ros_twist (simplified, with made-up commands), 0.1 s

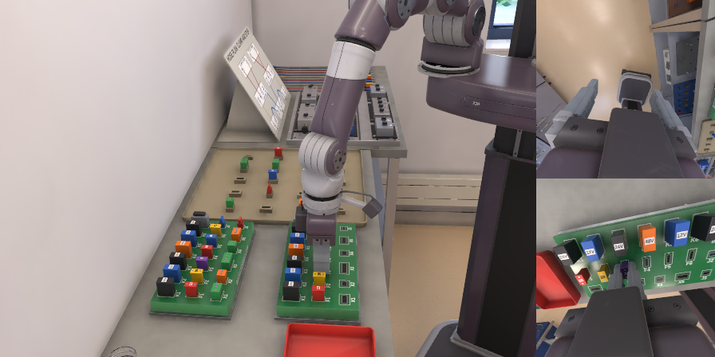R 523 -231 49, 0 0 -100, -87 -49 0, 12. L 523 195 193, 0 0 -100, 0 -100 0, 94. Base. Camera 1205 176 644, -70 -54 -46, -59 81 -4

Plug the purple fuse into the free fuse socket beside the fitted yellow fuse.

right_twist: {linear: {x: 0.000, y: 0.000, z: 0.000}, angular: {x: 0.00, y: 0.00, z: 0.00}}
right_gripper: {position: 0.027}
left_twist: {linear: {x: 0.000, y: 0.000, z: 0.000}, angular: {x: 0.00, y: 0.00, z: 0.00}}
left_gripper: {position: 0.094}
cmd_vel: {linear: {x: 0.000, y: 0.000}, angular: {z: 0.00}}
